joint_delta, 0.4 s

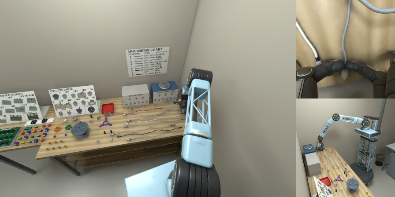R joints 34 75 3 72 -14 29 2, 727 -446 5, 3 -10 -99, 91 -40 7, 0, tips 0 -14 158, 30 115 165, 0 9 160, -30 119 162. Torso joints 721. Base. Camera 17 178 1075, 67 -22 -71, -31 -95 0

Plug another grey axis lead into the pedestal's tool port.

R500486500514501501500499t500503498i500506495m500496497r500501499 B500500500
